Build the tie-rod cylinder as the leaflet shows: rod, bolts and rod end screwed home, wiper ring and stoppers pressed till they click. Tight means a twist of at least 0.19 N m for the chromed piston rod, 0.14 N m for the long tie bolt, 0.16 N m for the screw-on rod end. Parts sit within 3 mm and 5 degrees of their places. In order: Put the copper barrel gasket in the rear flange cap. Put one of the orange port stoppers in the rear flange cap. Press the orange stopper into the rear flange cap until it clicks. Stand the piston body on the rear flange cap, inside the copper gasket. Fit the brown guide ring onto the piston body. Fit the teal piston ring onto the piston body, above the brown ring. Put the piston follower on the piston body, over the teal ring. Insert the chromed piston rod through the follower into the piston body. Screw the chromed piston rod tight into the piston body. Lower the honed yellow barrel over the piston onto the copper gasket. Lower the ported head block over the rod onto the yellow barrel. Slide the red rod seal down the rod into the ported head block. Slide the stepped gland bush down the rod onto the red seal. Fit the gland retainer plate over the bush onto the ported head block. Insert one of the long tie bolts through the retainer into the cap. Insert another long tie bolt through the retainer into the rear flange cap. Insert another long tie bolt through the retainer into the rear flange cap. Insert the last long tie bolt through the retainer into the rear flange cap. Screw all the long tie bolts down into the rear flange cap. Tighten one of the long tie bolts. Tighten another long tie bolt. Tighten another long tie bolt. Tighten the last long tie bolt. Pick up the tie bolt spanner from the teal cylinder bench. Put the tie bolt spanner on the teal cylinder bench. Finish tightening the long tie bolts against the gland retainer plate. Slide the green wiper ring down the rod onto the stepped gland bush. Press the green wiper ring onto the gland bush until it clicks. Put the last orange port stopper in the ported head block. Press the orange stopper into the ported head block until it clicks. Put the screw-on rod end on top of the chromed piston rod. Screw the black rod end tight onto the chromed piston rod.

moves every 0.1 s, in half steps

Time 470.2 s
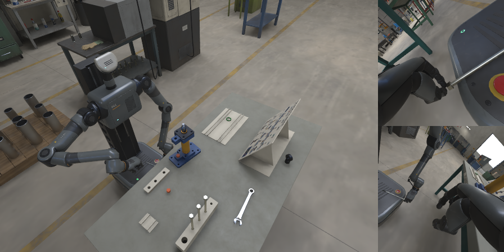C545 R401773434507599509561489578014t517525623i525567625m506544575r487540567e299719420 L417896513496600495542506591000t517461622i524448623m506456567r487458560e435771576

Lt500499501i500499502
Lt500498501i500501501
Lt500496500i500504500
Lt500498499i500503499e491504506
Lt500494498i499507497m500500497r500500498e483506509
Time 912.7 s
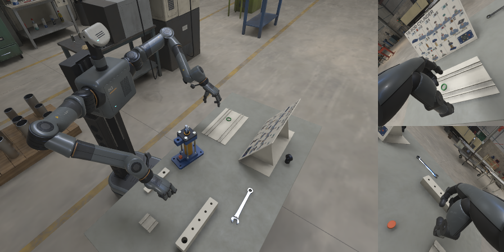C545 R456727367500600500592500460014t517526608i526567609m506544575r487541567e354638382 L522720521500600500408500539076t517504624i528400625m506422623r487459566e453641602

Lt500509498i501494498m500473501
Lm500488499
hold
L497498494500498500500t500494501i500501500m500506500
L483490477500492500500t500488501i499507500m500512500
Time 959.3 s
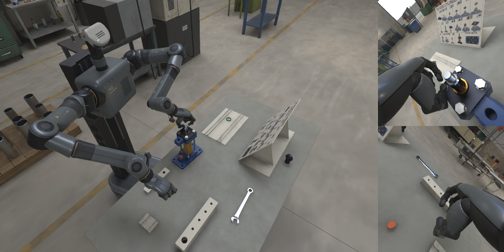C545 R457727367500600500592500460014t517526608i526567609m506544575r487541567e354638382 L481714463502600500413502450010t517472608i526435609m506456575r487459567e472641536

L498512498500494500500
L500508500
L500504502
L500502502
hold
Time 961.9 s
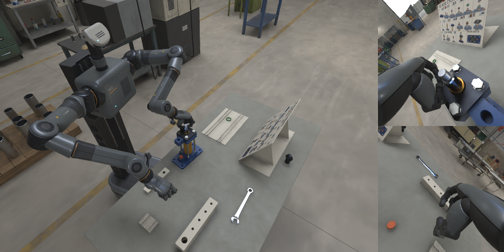C545 R457727367500600500592500460014t517526608i526567609m506544575r487541567e354638382 L481717462504600499415503448000t518463605i525442606m506456568r487459560e472643535

Lm500500497r500499497
Lm500500497
hold
Lm500499498r500499499
hold
hold
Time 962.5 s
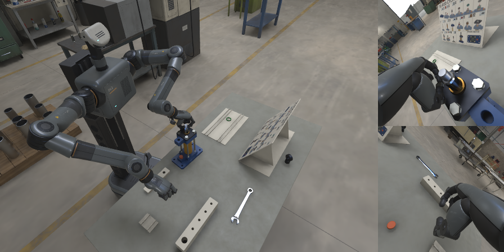C545 R457727367500600500592500460014t517526608i526567609m506544575r487541567e354638382 L481717462504600499415503448000t517463605i525442606m506455564r486458557e472643535

Lr500499500
L496500501503500504500
hold
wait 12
Lt502491497i499509496
L496500503503502504500t502489496i499511495
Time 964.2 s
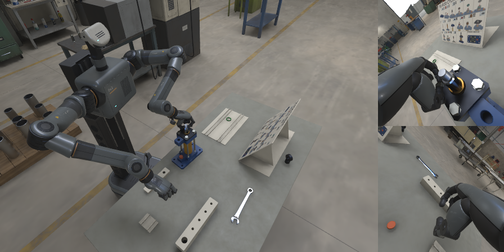C545 R457727367500600500592500460014t517526608i526567609m506544575r487541567e354638382 L481717462504600499415503448000t516463605i525443606m506455564r486457557e472643535

L496500503503508504500t503489496
L496500503505516503500
L496500503505526503500
L497502507505534503500i499510495
L499502515503534504500t503489496i499508496e505486534
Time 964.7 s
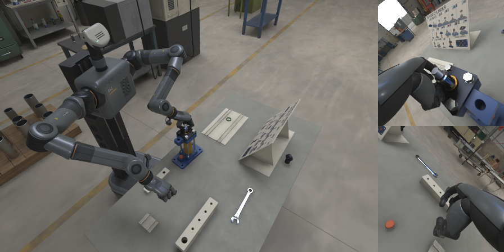C545 R456728365500600501592500460014t517526608i526567609m506544575r487541567e353638382 L481717459504600500405503468000t517456603i524450604m506455564r486457557e472642537

R502494510 L501500524503534504500t502491497i499508497
L501498526502536502500t502492497
R498494509 L498496509498498500500t503492497i499507497 B500500500
Lt504492497i500507497
Lt501505504i500495505m500500501r500501501
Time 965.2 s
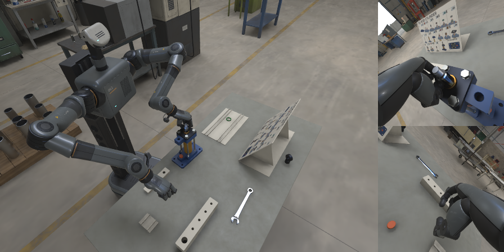C545 R456727366500600500592500460014t517526608i526567609m506544575r487541567e354638382 L480715458503600496402502478000t511450601i524457603m506455564r486457557e473641540

L502504508t501508506m500501505r500502505
Lt505508506m500501507r500502507
Lm500501508r500502507
Lm500500506
Li500494503m500499506r500500503
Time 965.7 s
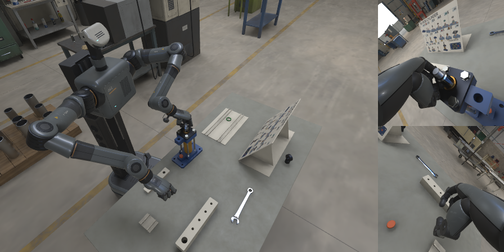C545 R456727366500600500592500460014t517526608i526567609m506544575r487541567e354638382 L480715459503600498403503476000t509451603i524455606m506457569r487460565e473640539

Lm500499506r500500502
hold
hold
hold
hold
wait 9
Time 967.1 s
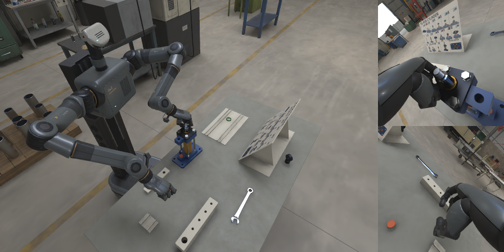C545 R456727366500600500592500460014t517526608i526567609m506544575r487541567e354638382 L480715459503600498403503476000t509452604i524453607m506457570r487460566e473640539

hold
hold
hold
hold
hold
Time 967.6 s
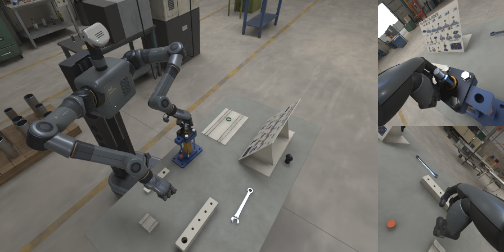C545 R456727366500600500592500460014t517526608i526567609m506544575r487541567e354638382 L480715459503600498403503476000t509453604i524452608m506457571r487460566e473640540

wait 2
Li500498501
Lt508503503i500499500
Lt508502503
Lm500499503r500500499
Lt508501502i500501499m500499502
Lt508500502i500502499r500500498
Lt508499501i500503498m500500501r500500498
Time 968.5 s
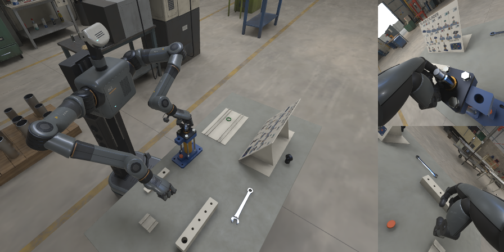C545 R456727366500600500592500460014t517526608i526567609m506544575r487541567e354638382 L480714459503600498403503476000t510455604i524451608m506456572r487460565e473640539

Lt508496500i499505497m500500499r500500497
Lm500500498
L502516508502500502500m500500497r500499498
Lt506501502i500499500
Lt508504504i500497501m500501501r500500501
Lm500500504r500501503
Li500497502r500501503
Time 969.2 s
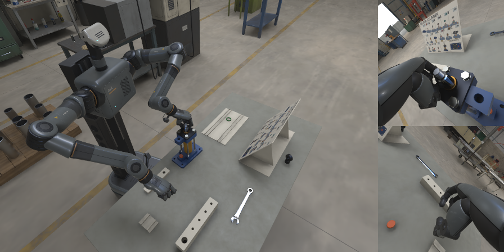C545 R456727366500600500592500460014t517526608i526567609m506544575r487541567e354638382 L480715459503600498403503477000t510454604i524452607m506457570r487460563e473640539

Lt508501502i500499500m500500504r500500502
Lt508500502i500501500m500500502
Lr500500499
Li500501499m500499501r500500499
Lt508501503i500499500
Lt508501502i500500499m500500502
L502516508t508499501i500502498m500500501
